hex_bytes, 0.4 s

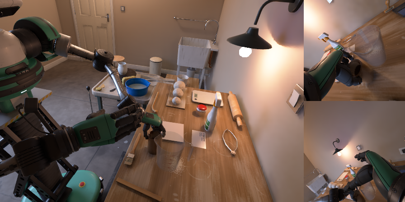R -76 296 392, 32 22 92, 91 -34 -23, 96, tips 15 -12 123, 21 106 124, 4 106 125, -13 107 122, -28 104 102. L 50 590 588, 14 99 1, -99 14 -9, 41, tips 15 -9 125, 15 -86 126, 6 -44 69, -10 -40 61, -21 -39 55. Camera 684, 3 55 83, 100 -6 0

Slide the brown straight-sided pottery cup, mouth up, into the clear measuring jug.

80080080180080080000080080080080080080080080080080080080080080080079A7F8620800800800B9A8008008008008008008007FF7D38017FB7E17F37F57DF
